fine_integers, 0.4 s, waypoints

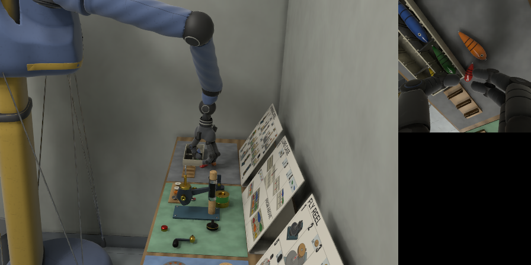R 688 -175 29, -4 5 -100, 56 -82 -6, 22, tips 0 -21 156, 15 24 160, -15 24 160. Camera 171 -2038 811, 24 92 -32, 97 -25 3
68807,-17477,2916,-29457,-9116,396,2215,0,-2055,15580,1517,2410,16037,-1517,2410,16048

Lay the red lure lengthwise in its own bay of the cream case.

68656,-17376,2172,-29651,-9105,241,3958,0,-3798,16981,1517,2462,16031,-1517,2461,16042
